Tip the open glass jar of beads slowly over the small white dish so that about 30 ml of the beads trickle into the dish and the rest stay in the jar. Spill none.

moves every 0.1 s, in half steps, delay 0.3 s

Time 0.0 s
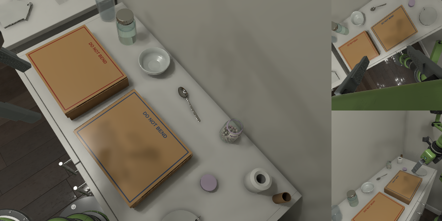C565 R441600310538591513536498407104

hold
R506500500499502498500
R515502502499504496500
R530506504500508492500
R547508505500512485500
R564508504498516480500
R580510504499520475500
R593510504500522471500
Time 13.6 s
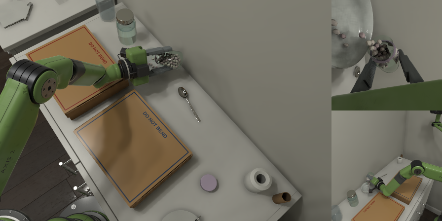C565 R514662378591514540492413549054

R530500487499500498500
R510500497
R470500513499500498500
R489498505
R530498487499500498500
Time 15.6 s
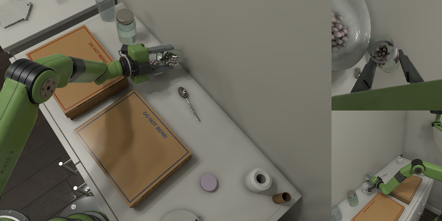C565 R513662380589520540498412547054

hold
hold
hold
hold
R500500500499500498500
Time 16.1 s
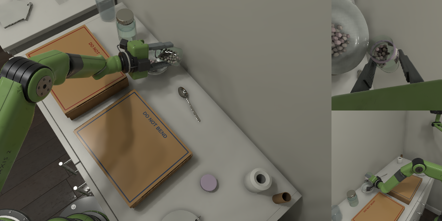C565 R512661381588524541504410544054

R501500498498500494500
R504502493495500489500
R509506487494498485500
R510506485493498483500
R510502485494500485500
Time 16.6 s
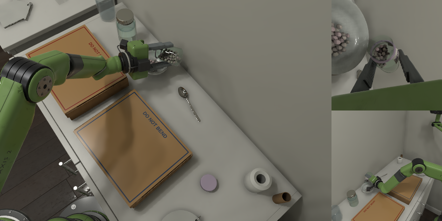C565 R512661381589522541502410544054

R505500490495500489500
R505498494496500493500
R514498492
R520498490499500498500
R491498505499500498500
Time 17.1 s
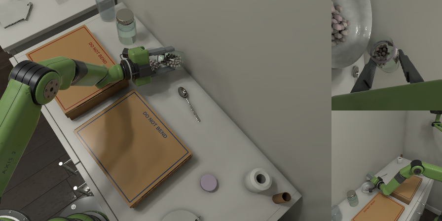C565 R514662378591513540490414550054

R461498517499500498500
R489498505
R530500487499500498500
R510500497
R470498513
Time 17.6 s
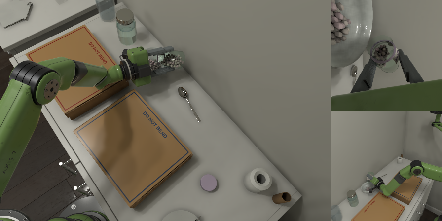C565 R513662378591512540488415551054

R489498505
R531498485
R524500489
R491500505
R482502509501500502500
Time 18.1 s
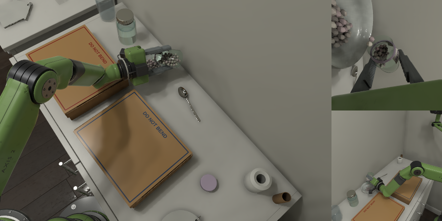C565 R513661378591511540488415551054

R491502505504500505500
R496500507505500511500
R493498512507500517500
R490496515509502518500
R490496515509502516500
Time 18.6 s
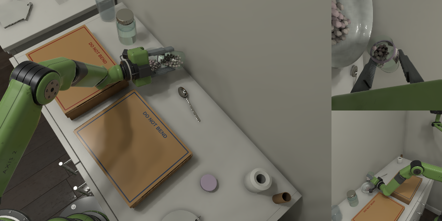C565 R514662378591512540489414550054

R495496510506500513500
R497496503503500510500
R500500500
hold
hold
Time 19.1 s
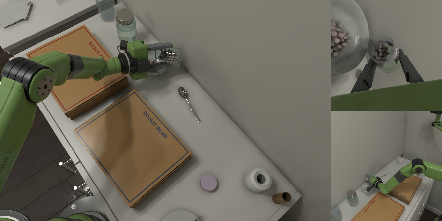C565 R512661381589522541502410544054

R500498500
hold
hold
R500500500499500496500
R501500498498500492500
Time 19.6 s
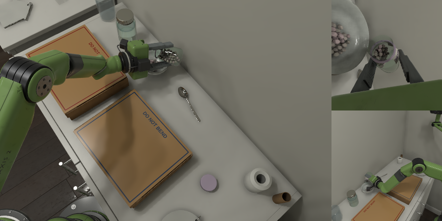C565 R512661381588524541504410544054

R504502493495498489500
R507504488494498485500
R510506485493500483500
R508502485493500483500
R505498490494500487500
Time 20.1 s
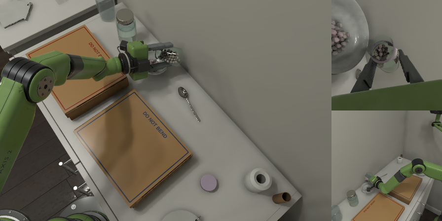C565 R513661381589520541499411546054

R505498494495500491500
R514498492498500494500
R520498490
R491498505
R462498519
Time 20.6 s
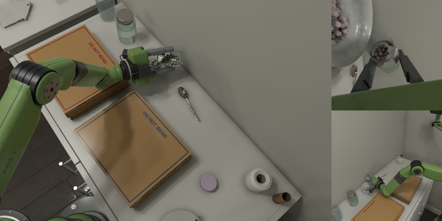C565 R514662378591511540488415551054

R489498505499500498500
R531498485
R509500495
R471498515
R491500505
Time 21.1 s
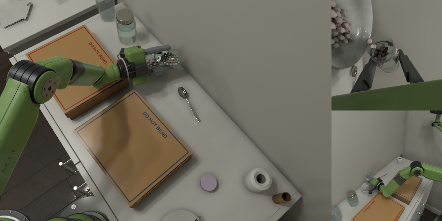C565 R513661378591510540487415552054

R531500485
R522500489
R491498505
R482500509501500502500
R493502504502500506500
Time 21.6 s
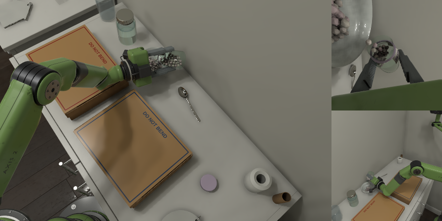C565 R516661377591510540486415552054

R496502507505500511500
R493500512509502516500
R490496515510502520500
R489496514508502521500
R495496510506500515500
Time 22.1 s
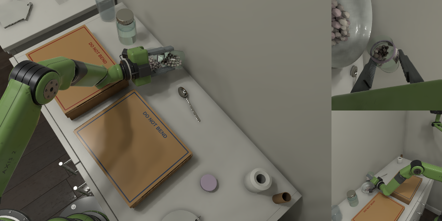C565 R514662378590513541490414550054

R499498504504500507500
R500500500
R500500500501500502500
hold
hold
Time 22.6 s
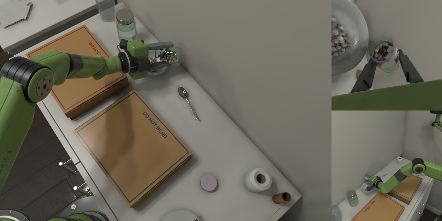C565 R512661381588523541503410544054

hold
hold
hold
R500500500502500501500
R501500498504502505500
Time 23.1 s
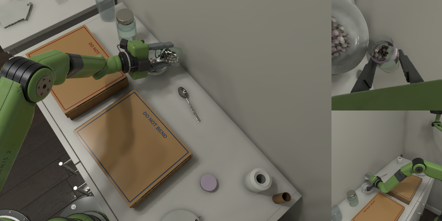C565 R512661381588524541504410544054

R503502495506502513500
R505508494510502520500
R508516491514504525500
R511520486515506529500
R510516485516506533500
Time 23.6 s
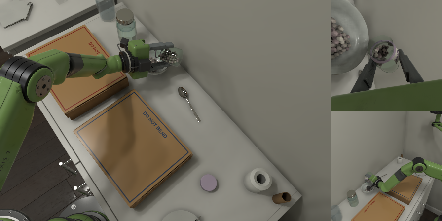C565 R513661381587527541509409541054

R510510485518506532500
R508504485517506530500
R506502486517508530500
R502498487518510532500
R499498490519510530500
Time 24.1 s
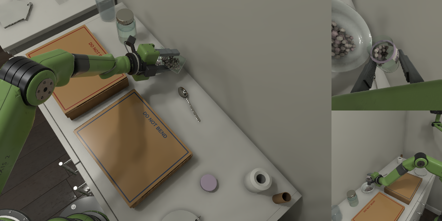C565 R515665377580544542536410526054

R495496491520514527500
R491498490521516523500
R491496490523518520500
R491498490523520520500
R491498490521522521500
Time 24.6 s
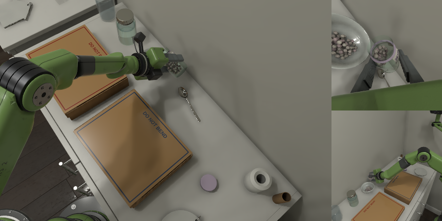C565 R515665374569557544561421506054

R490494488520522519500
R492494488522522517500
R494496485522524517500
R497496484522526517500
R501496481522526517500
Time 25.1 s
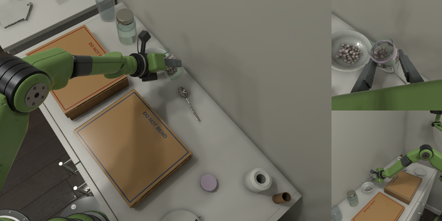C565 R513664371566561543573436478054

R505496480522526517500
R506496479521526515500
R510496476520526513500
R513494473520526513500
R518494470520528513500
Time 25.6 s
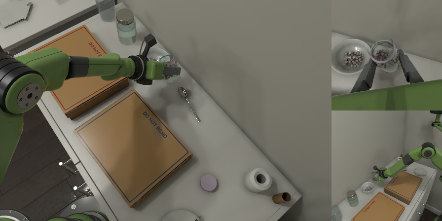C565 R512663367567563540573455448054

R522494467520530511500
R529494464519530509500
R534494461521530506500
R545494454520530505500
R555494446520530505500
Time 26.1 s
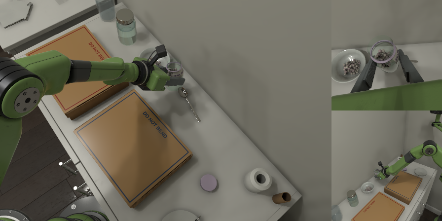C565 R516662359569563535560476424054

R567496437518530503500
R575498430515528500500
R581502428512524497500
R583506428509518495500
R584514430505514494500
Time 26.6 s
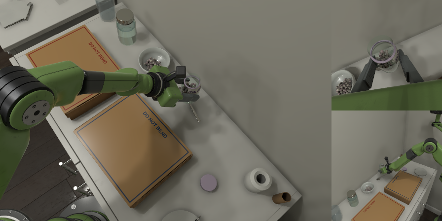C565 R530661345575561526537494407054

R580522437503508495500
R570534448501504496500
R557546459
R535550477499498498500
R516544491
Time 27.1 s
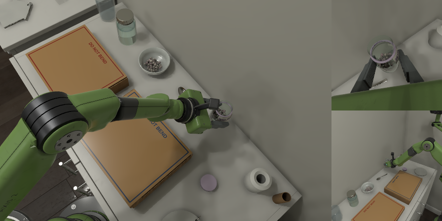C565 R552664326580557518522500402054

R506532498500498500500
R501520502
R498510501
hold
hold
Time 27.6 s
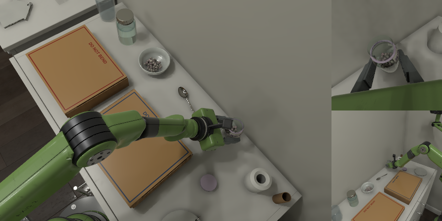C565 R560675320581556519522500403054

hold
R500500500500500500518
hold
hold
R500500500
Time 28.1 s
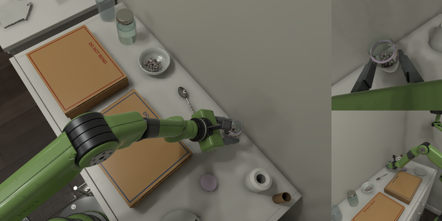C565 R560677320581556519523500403054

hold
hold
R498498501500500500506
R493494498
R484488496500500500505
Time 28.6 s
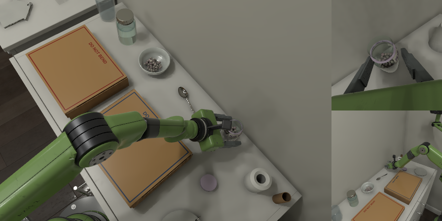C565 R560677320581556519523500403072

R471480494
R457468489500498500505
R448456486
R442448486498500501505
R442440486
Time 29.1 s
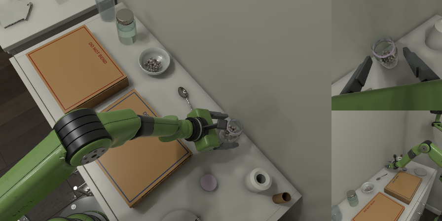C565 R555673319581556519523500403086

R448442486501500502505
R459450489
R471460494500500500505
R482474497
R491484496
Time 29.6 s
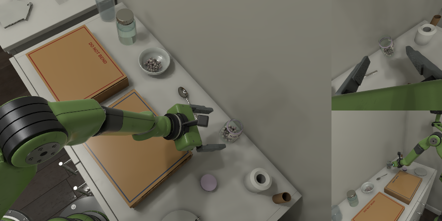C565 R541658316580556520523500403099

hold
hold
hold
hold
hold
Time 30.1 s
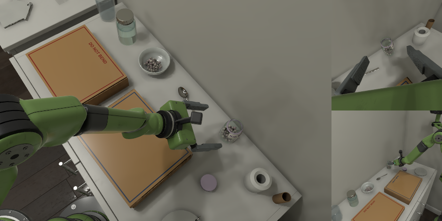C565 R537653315581556520524500403104

hold
hold
hold
hold
hold
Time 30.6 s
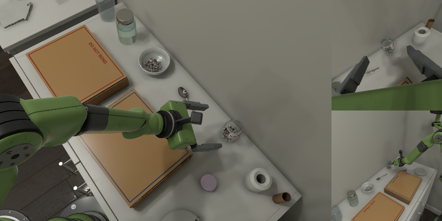C565 R537653315581556519523500403104

hold
hold
hold
hold
hold
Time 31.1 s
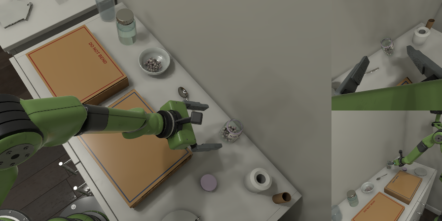C565 R537653315581556519523500403104

done
